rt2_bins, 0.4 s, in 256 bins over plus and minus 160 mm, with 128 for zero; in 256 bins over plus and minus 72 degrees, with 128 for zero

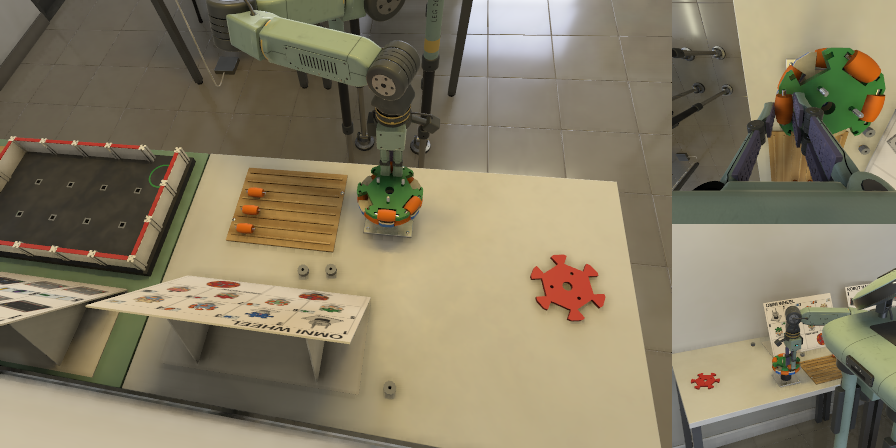R 626 81 118, 0 0 -100, 100 0 0, 22. Base. Camera 1153 135 838, -45 -18 -88, -17 98 -12

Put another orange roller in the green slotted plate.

0 128 128 128 128 128 128 175 128 128 128
